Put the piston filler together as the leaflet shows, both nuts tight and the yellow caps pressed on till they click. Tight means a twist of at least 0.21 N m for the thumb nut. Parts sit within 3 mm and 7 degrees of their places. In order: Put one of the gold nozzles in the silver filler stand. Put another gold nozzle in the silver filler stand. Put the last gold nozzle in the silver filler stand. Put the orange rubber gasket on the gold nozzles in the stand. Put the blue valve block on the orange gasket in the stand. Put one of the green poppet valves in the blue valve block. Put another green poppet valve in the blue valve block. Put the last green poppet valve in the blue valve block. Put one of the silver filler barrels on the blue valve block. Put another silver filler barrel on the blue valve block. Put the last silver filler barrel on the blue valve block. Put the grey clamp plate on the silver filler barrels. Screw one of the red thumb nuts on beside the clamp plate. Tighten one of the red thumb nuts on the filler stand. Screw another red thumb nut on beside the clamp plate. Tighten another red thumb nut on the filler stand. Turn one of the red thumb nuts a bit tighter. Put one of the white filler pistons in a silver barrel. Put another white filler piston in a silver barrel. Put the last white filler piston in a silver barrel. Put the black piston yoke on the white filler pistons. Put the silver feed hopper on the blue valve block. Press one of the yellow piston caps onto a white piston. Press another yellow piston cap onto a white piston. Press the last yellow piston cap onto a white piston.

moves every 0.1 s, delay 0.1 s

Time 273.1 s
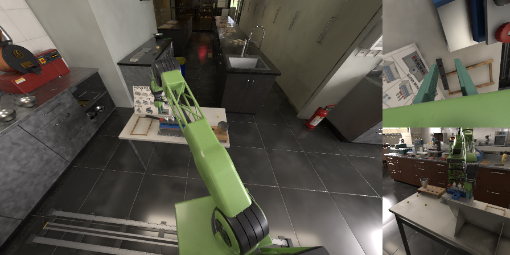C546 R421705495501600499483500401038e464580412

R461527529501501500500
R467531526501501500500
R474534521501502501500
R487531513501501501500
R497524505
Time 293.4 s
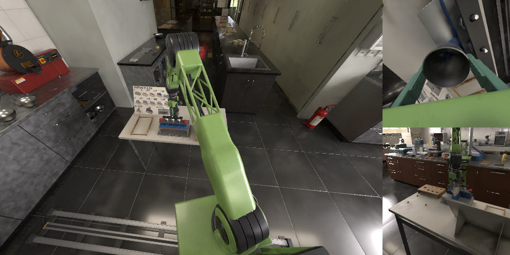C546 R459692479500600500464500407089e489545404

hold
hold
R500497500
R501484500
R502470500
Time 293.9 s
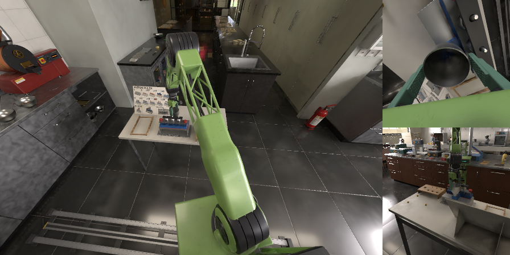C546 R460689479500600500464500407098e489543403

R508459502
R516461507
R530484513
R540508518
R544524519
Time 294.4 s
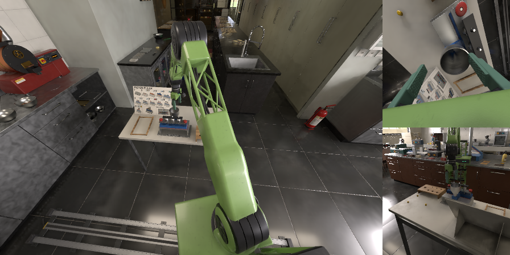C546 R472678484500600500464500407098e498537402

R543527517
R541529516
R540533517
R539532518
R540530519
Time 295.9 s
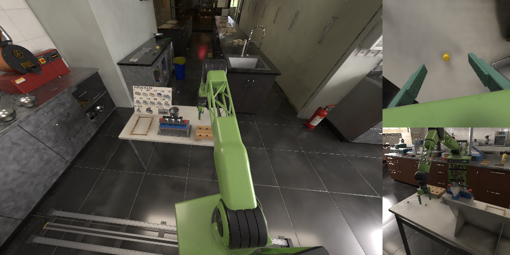C546 R524731507500600500464500407098e530581431

R500511500
hold
hold
hold
hold
hold
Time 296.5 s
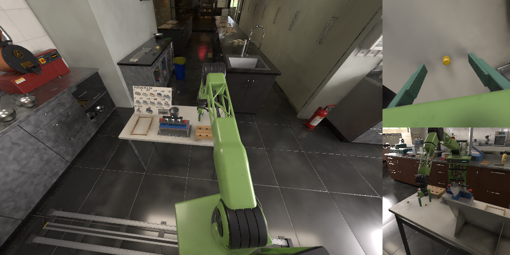C546 R524734507500600500464500407098e529583432

R500504499501500500460
R500508498501500500460
R501512499500500500460
R501514500500500500460
R500513500500500500460
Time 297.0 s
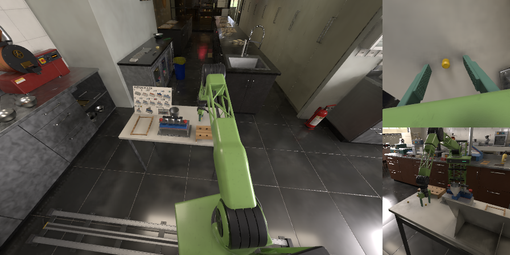C546 R524739507500600501464501407060e529586433

R500509500500500500470
hold
hold
hold
hold
hold
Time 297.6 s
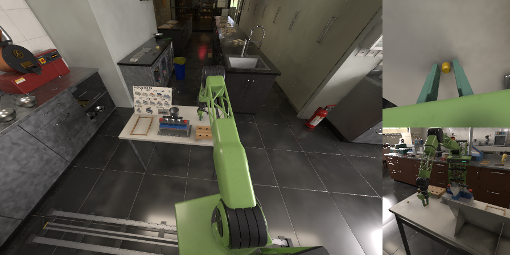C546 R524741507500600501464501407030e529588434

R500500500500500500478
hold
hold
hold
hold
hold
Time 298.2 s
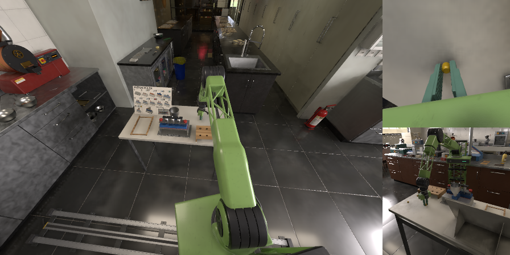C546 R524741507500600501464501407017e529588434

R500493499
R500479499
R501463499
R501452499
R499449498
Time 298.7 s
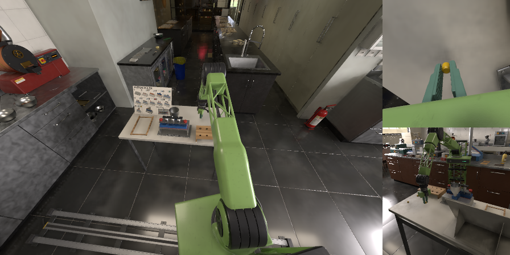C546 R524730506500600501464501407017e530576430

R496448497
R490451495
R483454492
R474460487
R467467482
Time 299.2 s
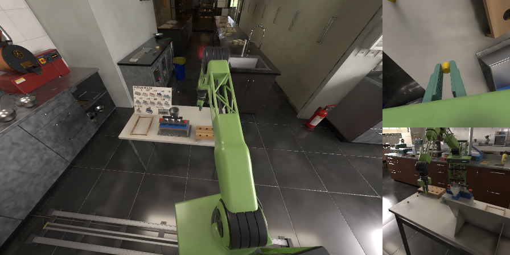C546 R519703503500600501464501407017e526556420

R461475478
R458482475
R456487474
R456489474
R456489476
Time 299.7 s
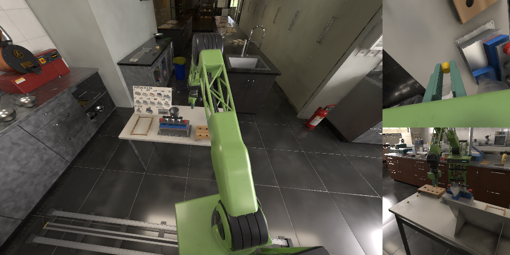C546 R497692490501600501464501407017e511544410

R455488476
R455487477
R455487476
R456488476
R456487475
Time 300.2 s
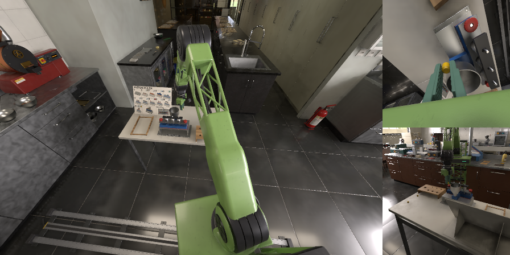C546 R472686477501600501464501407017e496537401

R456487475
R456490474
R457497476
R461505478
R471513485
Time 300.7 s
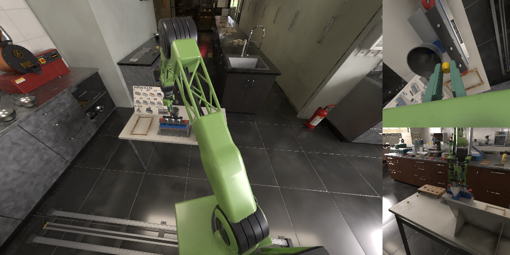C546 R449681464501600501464501407017e481533392

R487517494
R498514500
R501507500
R500502500
hold
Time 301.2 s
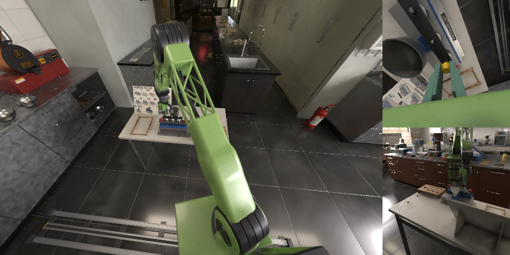C546 R444687461500600501464501407017e478536393

hold
hold
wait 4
R500501500
R499503500
R499505500
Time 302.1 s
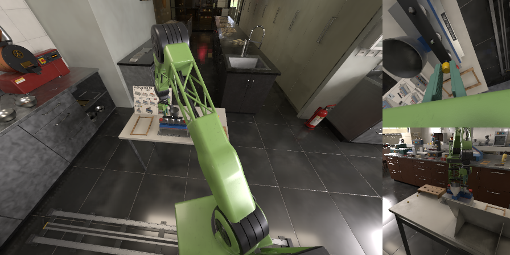C546 R444688461500600501464501407017e478537393

R499505500
R500505500
R500505500
R500506500
R500506500
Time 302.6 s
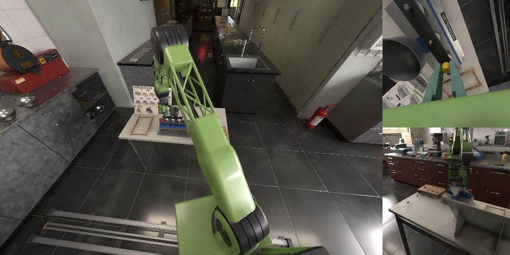C546 R443691461500600501464501407017e477539394

R500506500
R500506500
R500506500
R500506500
R500500500
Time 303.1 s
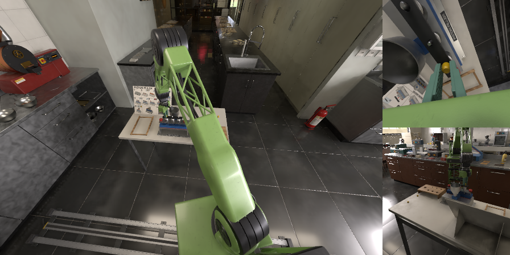C546 R443692461500600501464501407017e477540395

hold
R500501500
hold
hold
hold
R500501500500500499514
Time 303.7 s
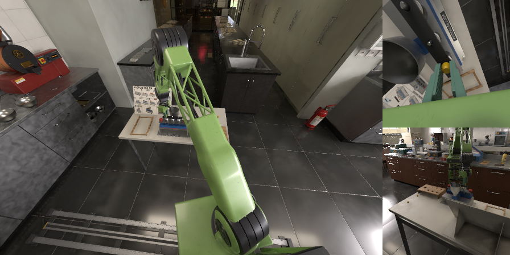C546 R443692461500600501464501407017e477539395

R500501500500500499512
hold
hold
R500498500
R500486500
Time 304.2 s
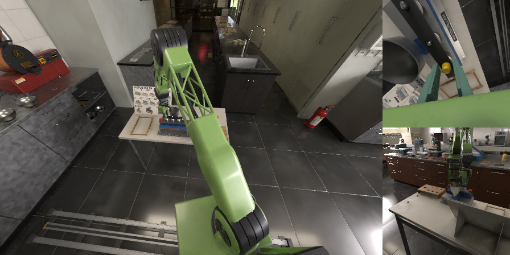C546 R443692461501600501464501407029e477540395

R502473499
R517471501
R535479505
R547495508
R550509507
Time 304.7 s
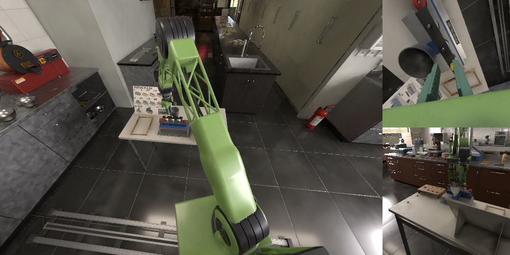C546 R456682463501600501464501407029e486531393

R552518508
R553520508
R553518508
R553516508
R553514509
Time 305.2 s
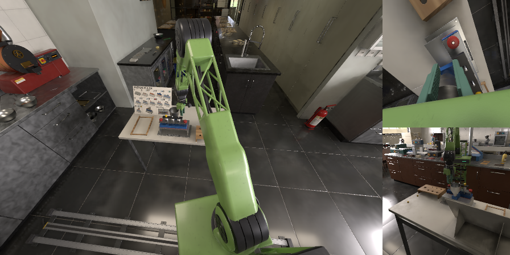C546 R485691467501600501464501407029e503534401

R554514508
R552516507
R551519507
R551519507500500500500
R552519507
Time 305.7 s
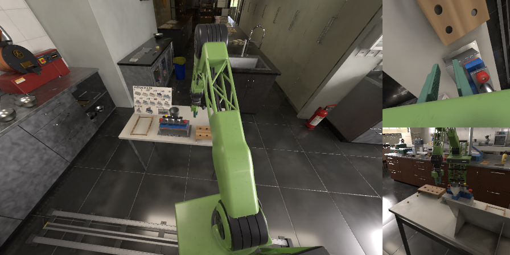C546 R513700471501600501464501407029e522540409

R552519506
R552518506
R552517508
R552518509
R551518509
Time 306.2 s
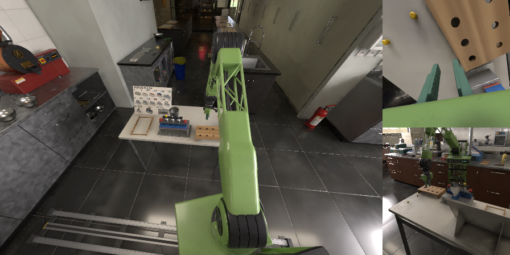C546 R545712476501600501464501407029e542548416

R550517508
R550520508
R548525509
R540531508
R529535505
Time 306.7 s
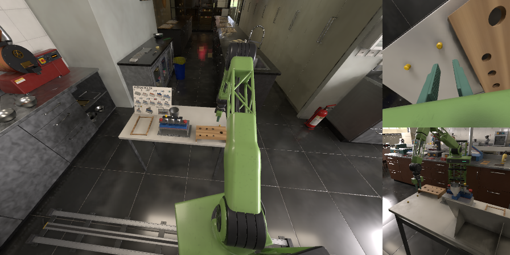C546 R567723480501600501464501407029e560560422

R515533503
R505525501
R500513501
hold
hold
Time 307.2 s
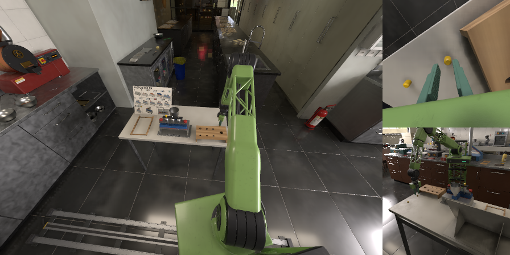C546 R571734481501600501464501407029e563569426

hold
hold
R500504497
R499507495
R499512497
R500514501
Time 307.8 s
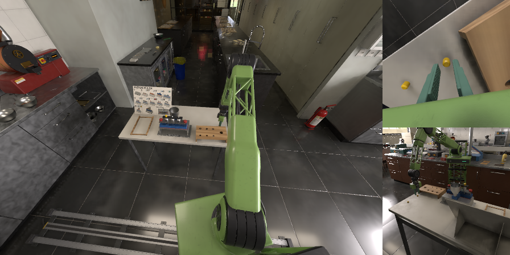C546 R571736480501600501464501407029e563571427

R500513501
R500509499
R500505498
hold
hold
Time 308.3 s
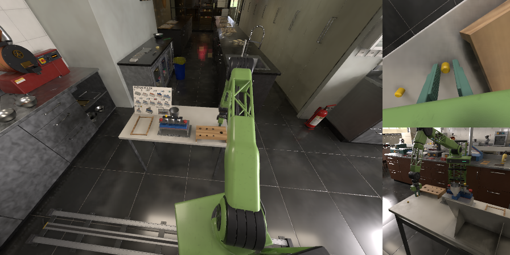C546 R571742480501600501464501407029e564575428

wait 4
R500500501
R501500501
hold
hold
hold
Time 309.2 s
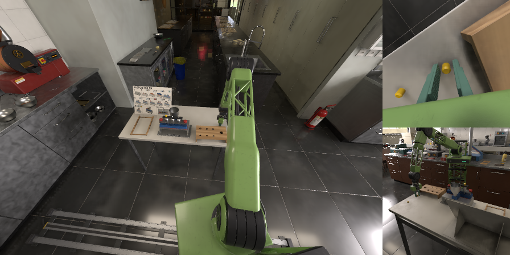C546 R572741480501600501464501407029e564575428

R500500500500500500478
hold
hold
hold
hold
hold
